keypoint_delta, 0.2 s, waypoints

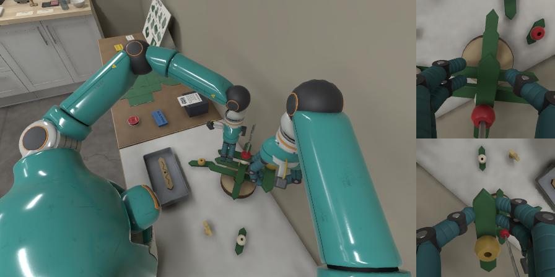R 151 436 233, -3 100 1, -95 -3 31, 20, tips 0 -20 145, 12 18 146, -12 17 146. L 90 606 432, 1 100 -5, 27 4 96, 46, tips 0 32 145, 12 -31 147, -12 -31 147. Base. Camera 1646, 2 78 63, 100 -2 0

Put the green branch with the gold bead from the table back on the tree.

R496482545486500509514501500t500519492i500485494m500483493 L480493507500500495502500504t500500500i500500500m500500500 B500500500
